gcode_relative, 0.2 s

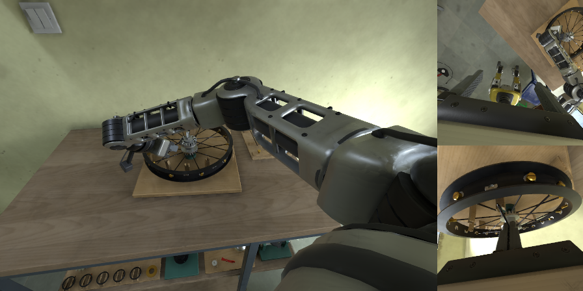R 573 -244 106, 22 -69 -69, 95 32 -1, 2. L 401 48 510, 0 0 -100, 0 -100 0, 110. Base. Head -39 39. Camera 106 -54 505, 60 -49 -63, -63 -77 0

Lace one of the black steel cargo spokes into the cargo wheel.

T1 G91 G1 X-2.0 Y-0.9 Z-3.1 A0.0 B0.0 C0.0 S0.5
